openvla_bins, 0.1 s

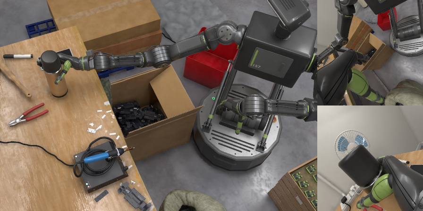R -460 -140 1675, -74 63 -22, -67 -71 22, 96, tips 15 -13 123, 21 106 124, 4 107 125, -13 107 122, -28 103 103. L 288 56 1572, -14 68 72, 21 73 -65, 96, tips 15 12 123, 21 -106 124, 4 -107 126, -13 -107 122, -28 -104 102. Camera 2335, 5 -49 -87

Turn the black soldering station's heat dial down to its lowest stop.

130 126 129 128 128 128 255 128 128 128 128 128 128 128 128 128 128 128 128 128 128 128 128 128 128 128 128 128 255 128 128 128 128 128 128 128 128 128 128 128 128 128 128 128
